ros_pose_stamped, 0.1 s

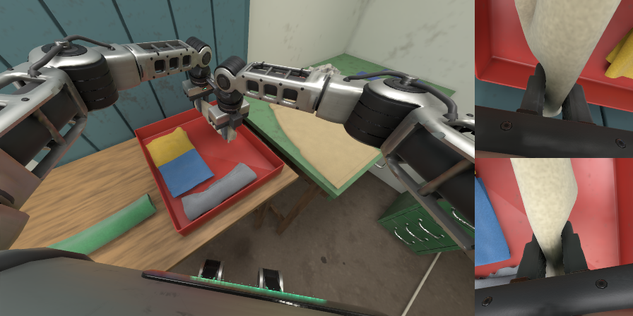R 498 95 906, 12 10 -99, 68 -73 0, 17. L 635 222 905, 17 16 -97, -70 71 0, 17. Base. Head 8 52. Camera 114 9 1277, 61 9 -79, 14 -99 0
right_pose: {position: {x: 0.4984, y: 0.0954, z: 0.9056}, orientation: {x: -0.928, y: -0.365, z: -0.074, w: 0.027}}
right_gripper: {position: 0.0168}
left_pose: {position: {x: 0.6350, y: 0.2221, z: 0.9054}, orientation: {x: -0.376, y: 0.920, z: 0.042, w: 0.107}}
left_gripper: {position: 0.0172}
base: {forward: 0.0000, left: 0.0000, turn_left: 0.000}
head: {pan: 0.139, tilt: 0.908}

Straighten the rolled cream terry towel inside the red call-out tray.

right_pose: {position: {x: 0.5019, y: 0.1061, z: 0.8836}, orientation: {x: -0.926, y: -0.369, z: -0.076, w: 0.018}}
right_gripper: {position: 0.0123}
left_pose: {position: {x: 0.6398, y: 0.2372, z: 0.8824}, orientation: {x: -0.373, y: 0.920, z: 0.027, w: 0.113}}
left_gripper: {position: 0.0128}
